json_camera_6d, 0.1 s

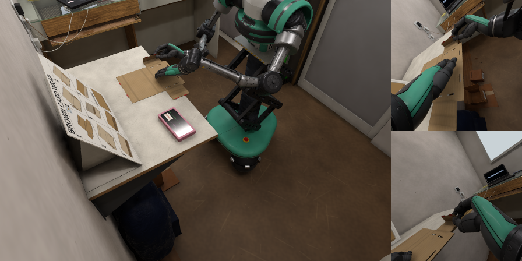R -191 -369 1269, -83 52 -22, -55 -83 13, 0, tips 17 49 121, 23 62 125, 6 59 123, -10 43 56, -22 41 51. L -87 -214 1173, -5 63 78, 78 50 -36, 30, tips 55 -104 74, 27 -144 96, 4 -153 102, -18 -145 98, -40 -123 85. Base. Camera 1694, -1 -64 -77
{"right": {"position": [-0.191, -0.369, 1.269], "rotation": [0.112, -0.224, -0.968, -0.549, -0.826, 0.127], "gripper": 0.000, "thumb": [0.017, 0.049, 0.121], "index": [0.023, 0.062, 0.125], "middle": [0.006, 0.059, 0.123], "ring": [-0.010, 0.043, 0.056], "little": [-0.022, 0.041, 0.051]}, "left": {"position": [-0.087, -0.214, 1.173], "rotation": [0.619, -0.593, 0.516, 0.784, 0.504, -0.361], "gripper": 0.030, "thumb": [0.055, -0.104, 0.074], "index": [0.027, -0.144, 0.096], "middle": [0.004, -0.153, 0.102], "ring": [-0.018, -0.145, 0.098], "little": [-0.040, -0.123, 0.085]}, "base": [0.000, 0.000, 0.000]}

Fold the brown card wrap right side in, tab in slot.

{"right": {"position": [-0.187, -0.364, 1.262], "rotation": [0.308, 0.087, -0.947, -0.445, -0.867, -0.225], "gripper": 0.000, "thumb": [0.017, 0.068, 0.111], "index": [0.021, 0.047, 0.119], "middle": [0.005, 0.049, 0.119], "ring": [-0.010, 0.042, 0.056], "little": [-0.021, 0.041, 0.051]}, "left": {"position": [-0.084, -0.207, 1.179], "rotation": [0.623, -0.598, 0.504, 0.782, 0.475, -0.403], "gripper": 0.015, "thumb": [0.055, -0.104, 0.074], "index": [0.027, -0.144, 0.097], "middle": [0.006, -0.137, 0.116], "ring": [-0.018, -0.144, 0.098], "little": [-0.040, -0.123, 0.085]}, "base": [0.000, 0.000, 0.000]}
